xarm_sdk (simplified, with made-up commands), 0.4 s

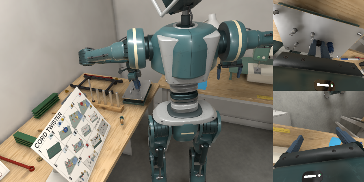R 273 -332 149, 0 0 -100, 0 100 0, 110. L 375 225 63, -5 -17 -98, 95 -30 0, 15. Base. Camera -903 210 869, 84 2 -55, -3 -100 -7
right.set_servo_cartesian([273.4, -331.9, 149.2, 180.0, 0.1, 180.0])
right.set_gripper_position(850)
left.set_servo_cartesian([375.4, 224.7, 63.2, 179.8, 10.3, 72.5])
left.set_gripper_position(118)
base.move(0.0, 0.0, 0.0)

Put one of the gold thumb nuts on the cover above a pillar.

right.set_servo_cartesian([273.2, -332.1, 149.4, 180.0, 0.1, 180.0])
left.set_servo_cartesian([374.7, 225.3, 63.2, 179.9, 10.4, 72.6])
left.set_gripper_position(234)
base.move(-0.2, 0.1, 0.0)
